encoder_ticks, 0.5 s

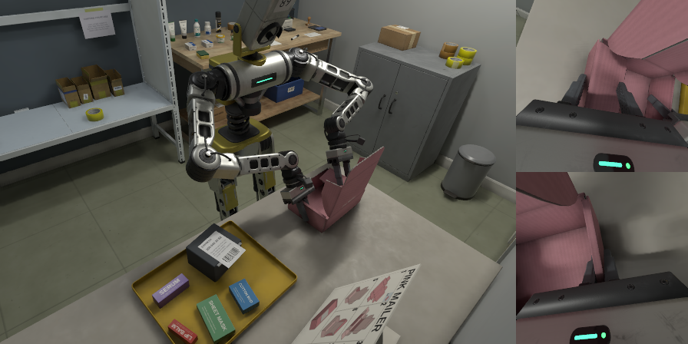R joints 68 35 -97 110 -149 72 -94, 472 -99 883, 56 3 -83, 4 -100 -1, 9. L joints 64 46 -88 121 -148 64 -86, 461 106 929, 59 -22 -78, 5 -95 31, 56. Torso joints 467. Base. Camera 927 -754 1684, -58 53 -62, 65 76 4
2822,2448,940,3305,351,2871,977,9,2779,2574,1046,3420,358,2781,1065,56,467,0,0,2048

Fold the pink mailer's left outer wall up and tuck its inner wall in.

2812,2448,934,3299,330,2859,987,7,2801,2497,1007,3380,354,2898,1037,39,466,0,0,2048
